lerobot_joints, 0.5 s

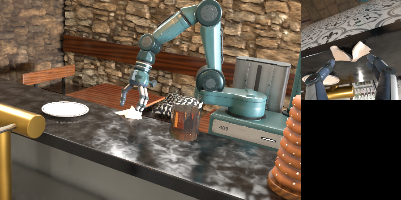R joints 72 -4 1 132 31 40 -166, 275 -354 36, 38 -5 -93, 24 97 5, 71, tips 0 -43 122, 10 42 123, -10 42 123. Torso joints 887. Camera 1353 292 435, -85 -45 -28, -49 87 9
{"j1.pos": 72.0, "j2.pos": -4.4, "j3.pos": 0.5, "j4.pos": 132.1, "j5.pos": 30.8, "j6.pos": 40.0, "j7.pos": -165.5, "grip.pos": 67, "thumb_x.pos": 0.0, "thumb_y.pos": -43.4, "thumb_z.pos": 122.2, "index_x.pos": 9.7, "index_y.pos": 42.3, "index_z.pos": 123.3, "middle_x.pos": -9.7, "middle_y.pos": 42.1, "middle_z.pos": 123.4, "t1.pos": 887.2}

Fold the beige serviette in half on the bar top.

{"j1.pos": 72.1, "j2.pos": -4.4, "j3.pos": 1.3, "j4.pos": 131.2, "j5.pos": 30.9, "j6.pos": 41.4, "j7.pos": -165.2, "grip.pos": 39, "thumb_x.pos": 0.0, "thumb_y.pos": -27.7, "thumb_z.pos": 122.3, "index_x.pos": 9.7, "index_y.pos": 27.6, "index_z.pos": 123.3, "middle_x.pos": -9.7, "middle_y.pos": 28.3, "middle_z.pos": 123.4, "t1.pos": 887.2}
